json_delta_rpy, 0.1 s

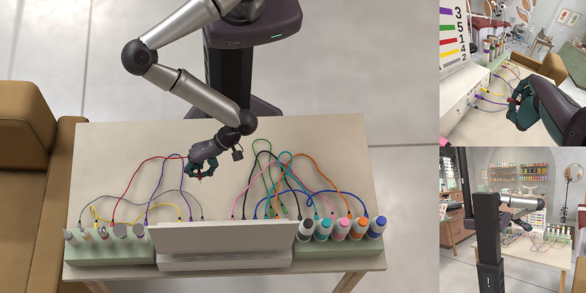R 441 -215 941, 34 -21 -92, -17 -97 16, 0, tips 18 36 106, 19 56 108, 6 45 63, -10 42 56, -22 41 51. Base. Camera 1149 -285 2581, -44 8 -90, 22 98 -1

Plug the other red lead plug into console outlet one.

{"arm": {"position": {"x": 15.8, "y": 5.0, "z": -17.7}, "rotation": {"roll": -0.6, "pitch": 0.4, "yaw": -0.6}}}
